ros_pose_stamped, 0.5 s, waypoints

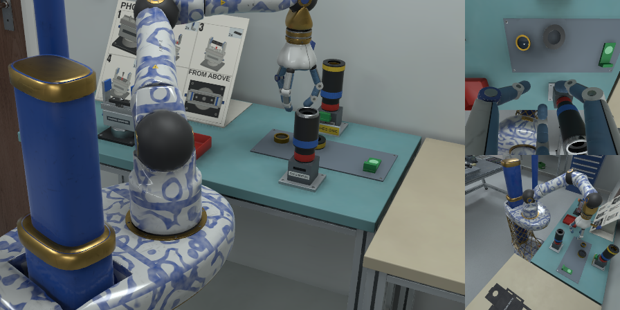R 513 51 1000, -3 -1 -100, -21 -98 2, 45, tips 0 -31 146, 27 16 146, -26 15 146. Base. Camera -692 -869 1619, 65 61 -45, 69 -73 2
pose: {position: {x: 0.5126, y: 0.0511, z: 0.9996}, orientation: {x: 0.995, y: -0.104, z: -0.012, w: 0.007}}
gripper: {position: 0.0451}
thumb: {thumb_x: 0.0000, thumb_y: -0.0309, thumb_z: 0.1458}
index: {index_x: 0.0268, index_y: 0.0157, index_z: 0.1456}
middle: {middle_x: -0.0256, middle_y: 0.0149, middle_z: 0.1456}
base: {forward: 0.0000, left: 0.0000, turn_left: 0.000}

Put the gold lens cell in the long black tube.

pose: {position: {x: 0.5682, y: 0.1263, z: 0.9025}, orientation: {x: 0.995, y: 0.098, z: -0.007, w: 0.002}}
gripper: {position: 0.0490}
thumb: {thumb_x: 0.0000, thumb_y: -0.0328, thumb_z: 0.1470}
index: {index_x: 0.0280, index_y: 0.0163, index_z: 0.1466}
middle: {middle_x: -0.0283, middle_y: 0.0159, middle_z: 0.1464}
base: {forward: 0.0001, left: 0.0000, turn_left: 0.000}
